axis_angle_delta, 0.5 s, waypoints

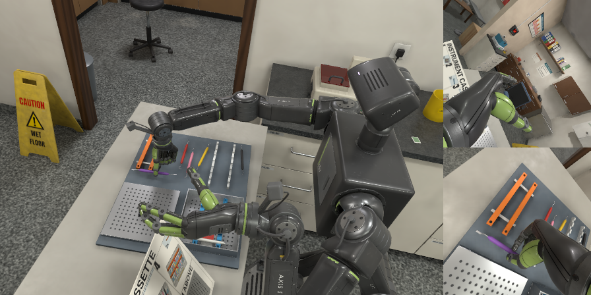R 621 -93 926, 0 46 -89, -1 -89 -46, 1, tips 19 22 126, 20 41 116, 6 35 72, -9 33 68, -19 34 62. L 469 303 1334, 83 -56 3, -56 -82 10, 96, tips 15 12 123, 21 -106 124, 4 -106 125, -13 -107 122, -28 -104 102. Base. Camera 355 696 1839, 5 -72 -69, -98 -15 9

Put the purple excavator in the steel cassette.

right position: -0.5 0.4 2.4; rotation: -0.15 0.01 0.99 11.1; gripper: 0.0; thumb: 0.1 0.4 -0.1; index: 0.1 -0.3 -0.2; middle: 0.0 0.0 0.1; ring: 0.0 0.1 -0.1; little: 0.1 0.0 0.0
left position: 0.0 0.0 0.0; rotation: 0.39 -0.92 -0.01 0.1
base: 0.0 0.0 0.0
